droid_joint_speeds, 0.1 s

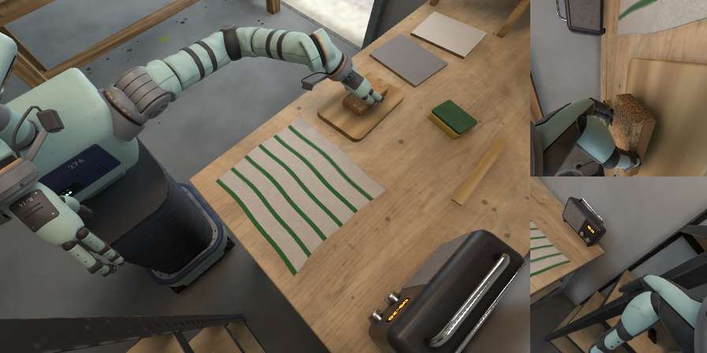R joints 156 43 -86 103 -106 104 -121, 403 48 257, 0 0 -100, 100 0 0, 81, tips 13 -10 103, 18 89 104, 3 90 105. L joints -20 75 50 100 74 -75 3, 401 702 51, 0 64 -77, -100 0 -1, 56, tips 13 -5 104, 18 -74 105, 3 -74 105. Torso joints 152. Camera 654 188 628, -39 24 -89, 65 76 -8

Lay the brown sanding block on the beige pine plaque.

[0.00, -0.01, 0.00, -0.01, 0.00, 0.00, 0.00, 0.00, 0.000, 0.000, 0.000, 0.000, 0.000, 0.000, 0.000, 0.000, 0.000, 0.00, 0.00, -0.01, -0.01, 0.00, 0.01, -0.01, 0.49, 0.000, -0.036, -0.016, -0.002, 0.025, -0.005, 0.008, 0.015, 0.000, 0.000]
